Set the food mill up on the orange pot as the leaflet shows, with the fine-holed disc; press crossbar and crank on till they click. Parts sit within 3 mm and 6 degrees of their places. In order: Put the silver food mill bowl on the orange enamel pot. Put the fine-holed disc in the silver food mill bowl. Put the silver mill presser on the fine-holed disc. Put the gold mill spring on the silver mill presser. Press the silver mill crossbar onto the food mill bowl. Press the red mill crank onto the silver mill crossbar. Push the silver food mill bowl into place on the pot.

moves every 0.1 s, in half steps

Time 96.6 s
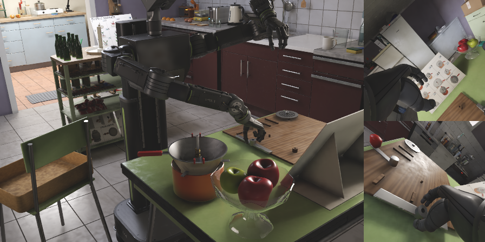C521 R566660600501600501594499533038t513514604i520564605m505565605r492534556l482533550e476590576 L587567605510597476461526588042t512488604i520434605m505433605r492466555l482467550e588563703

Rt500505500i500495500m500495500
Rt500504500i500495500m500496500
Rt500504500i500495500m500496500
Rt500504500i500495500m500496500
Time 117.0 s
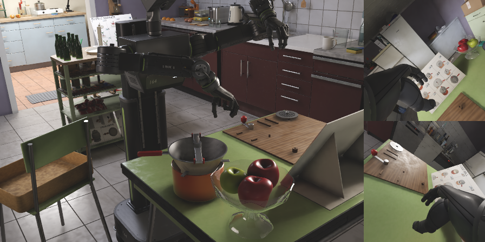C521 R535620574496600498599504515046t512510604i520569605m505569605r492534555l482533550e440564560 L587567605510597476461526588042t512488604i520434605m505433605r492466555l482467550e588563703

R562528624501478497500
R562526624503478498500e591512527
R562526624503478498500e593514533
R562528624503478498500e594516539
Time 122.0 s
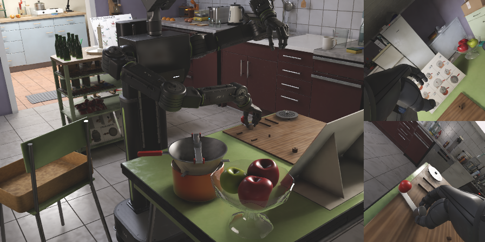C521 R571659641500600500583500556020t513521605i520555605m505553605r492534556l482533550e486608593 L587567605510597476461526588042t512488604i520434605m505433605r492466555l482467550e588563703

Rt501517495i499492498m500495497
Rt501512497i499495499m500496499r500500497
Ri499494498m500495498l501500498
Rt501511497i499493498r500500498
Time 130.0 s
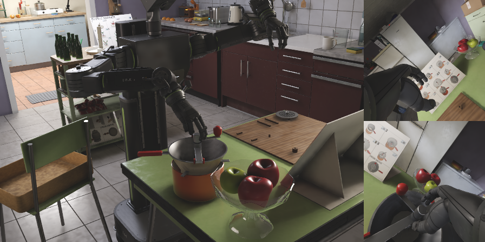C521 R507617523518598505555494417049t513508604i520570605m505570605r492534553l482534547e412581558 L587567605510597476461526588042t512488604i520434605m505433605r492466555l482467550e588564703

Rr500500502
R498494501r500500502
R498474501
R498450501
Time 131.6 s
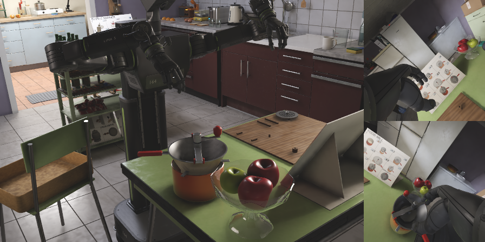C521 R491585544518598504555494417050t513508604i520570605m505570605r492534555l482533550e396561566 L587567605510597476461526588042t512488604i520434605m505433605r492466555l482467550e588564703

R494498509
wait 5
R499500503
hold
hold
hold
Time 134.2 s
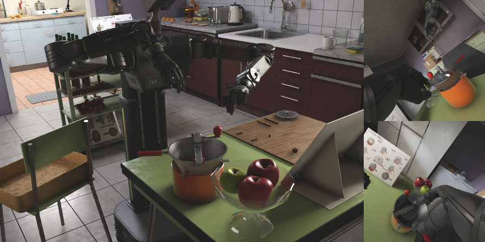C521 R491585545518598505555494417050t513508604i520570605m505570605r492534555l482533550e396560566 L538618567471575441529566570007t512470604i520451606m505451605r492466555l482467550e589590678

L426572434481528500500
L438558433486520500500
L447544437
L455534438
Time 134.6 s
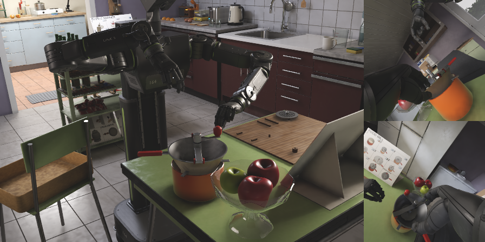C521 R491585545518598505555494417050t513508604i520570605m505570605r492534555l482533550e396560566 L528627556463571440537570561008t512471605i520450605m505451605r492466555l482467550e583596663

L460528442
L466522448
L477514465
L488506482
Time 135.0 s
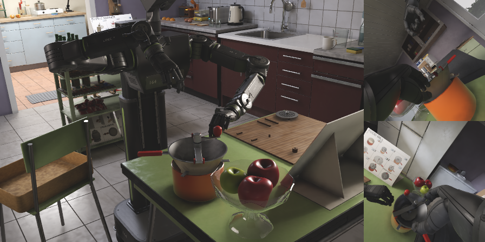C521 R491585545518598505555494417050t513508604i520570605m505570605r492534555l482533550e396560566 L522631548463571440537571561008t512471605i520450605m505451605r492466555l482467550e578599654

hold
hold
hold
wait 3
L502498503
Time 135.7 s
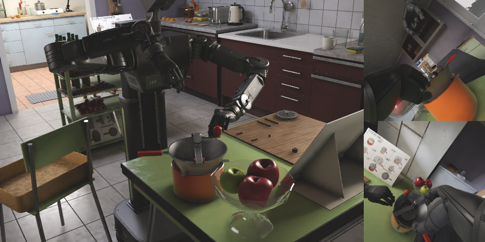C521 R491585545518598505555494417050t513508604i520570605m505570605r492534555l482533550e396560566 L522631548464571439537571561008t512471605i520450605m505451605r492466555l482467550e577600654

hold
hold
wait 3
L497500499
L496500498
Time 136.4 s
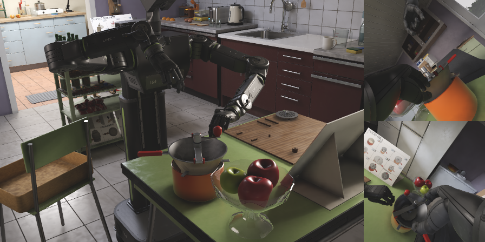C521 R491585545518598505555494417050t513508604i520570605m505570605r492534555l482533550e396560566 L523631548464571439537571561008t512471605i520450605m505451605r492466555l482467550e577600654

L495500496
L496498498
L496498498
hold
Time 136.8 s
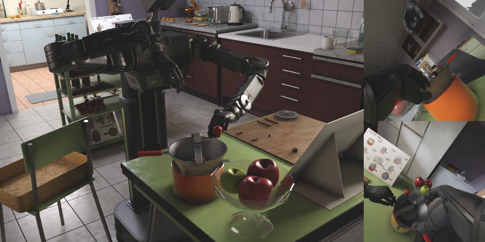C521 R491585545518598505555494417050t513508604i520570605m505570605r492534555l482533550e396560566 L522631547464571439537571561008t512471605i520450605m505451605r492466555l482467550e577600653

L497498499
hold
hold
L500498500
hold
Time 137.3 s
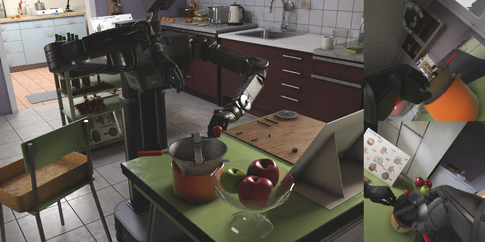C521 R491585545518598505555494417050t513508604i520570605m505570605r492534555l482533550e396560566 L522631546464571439537571561008t512471605i520450605m505451605r492466555l482467550e576600652

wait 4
L498498501
L497498499
hold
L497500499m500499501
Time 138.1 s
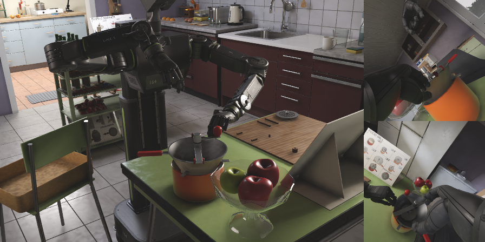C521 R491585545518598505555494417050t513508604i520570605m505570605r492534555l482533550e396560566 L521631546464571439537571561008t512471605i520450605m505452605r492466555l482467550e576600652

L497500499m500498501
L497500499
Lm500497501
hold
Lm501496502
hold
Lm501496502
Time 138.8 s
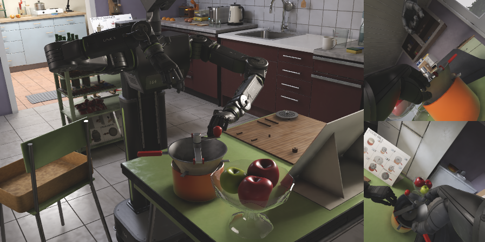C521 R491585545518598505555494417050t513508604i520570605m505570605r492534555l482533550e396560566 L521631545464571439537571561008t512471605i520450605m505451605r492466555l482467550e576600651

Lm500496501
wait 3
L497498499
Lm500496502
hold
hold
L499500503
L503500508
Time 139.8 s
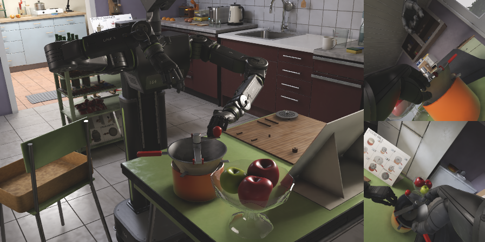C521 R491585545518598505555494417050t513508604i520570605m505570605r492534555l482533550e396560566 L521631545464571439537571561009t512471605i520450605m505450605r492466555l482467550e576600651

L509498518
L515496531
L522494541m500501500
L525490546m500503499
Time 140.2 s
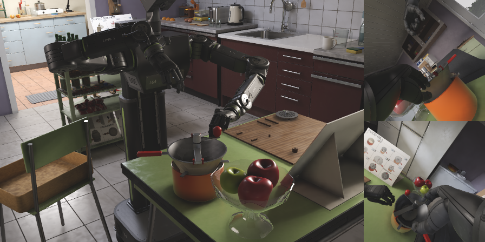C521 R491585545518598505555494417050t513508604i520570605m505570605r492534555l482533550e396560566 L523631549464571439537571561010t512471605i520450605m505447607r492466555l482467550e578600655

L522490538
L515492526m500502499
L507496515
hold
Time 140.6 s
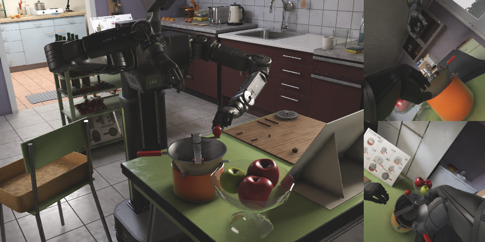C521 R491585545518598505555494417050t513508604i520570605m505570605r492534555l482533550e396560566 L526630554464571439537571561009t512471605i520450605m505450606r492466555l482467550e581599660

hold
hold
L509488518t500505500i500495501m500495500
L518478536t500511500i500489501m500489500
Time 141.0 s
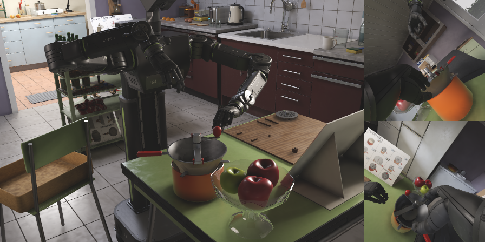C521 R491585545518598505555494417050t513508604i520570605m505570605r492534555l482533550e396560566 L527629555464571439537571561013t512474605i520448606m505448606r492466555l482467550e581598660

L533464558t500516500i500484500m500484500
L542454573t500517500i500484500m500484500
L549448583
L552444591
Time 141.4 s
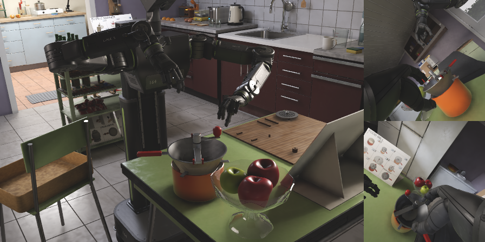C521 R491585545518598505555494417050t513508604i520570605m505570605r492534555l482533550e396560566 L534622566464571439537571561048t512491605i520431606m505430606r492466555l482467550e587592671

L550446589
L546448582
L538458566
L528468551
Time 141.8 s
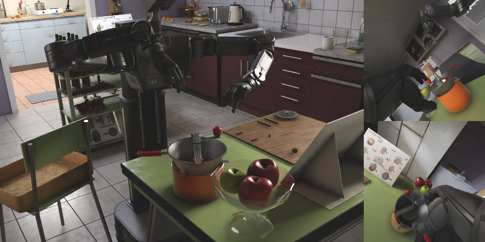C521 R491585545518598505555494417050t513508604i520570605m505570605r492534555l482533550e396560566 L542614579464571439536571560050t512492605i520430606m505430606r492466555l482467550e591581685

L516480532
hold
hold
L500498504
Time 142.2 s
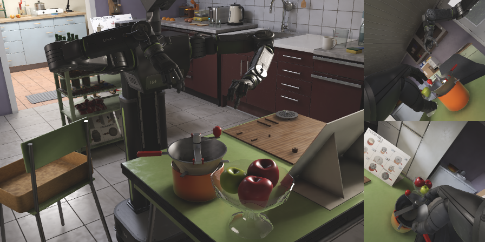C521 R491585545518598505555494417050t513508604i520570605m505570605r492534555l482533550e396560566 L543612582464571439537571560050t512492605i520430606m505430606r492466555l482467550e591577689

hold
hold
hold
hold
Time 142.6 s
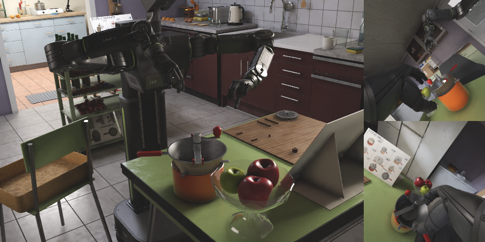C521 R491585545518598505555494417050t513508604i520570605m505570605r492534555l482533550e396560566 L543612582464571439537571561050t512492605i520430606m505430606r492466555l482467550e591577689

hold
hold
hold
hold
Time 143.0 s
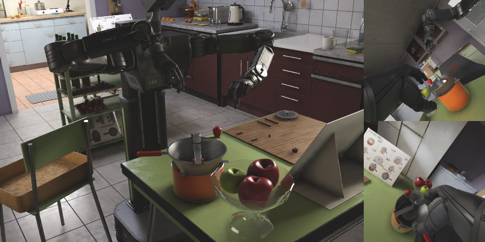C521 R491585545518598505555494417050t513508604i520570605m505570605r492534555l482533550e396560566 L543612582464571439537571561050t512492605i520430606m505430606r492466555l482467550e591577689

done
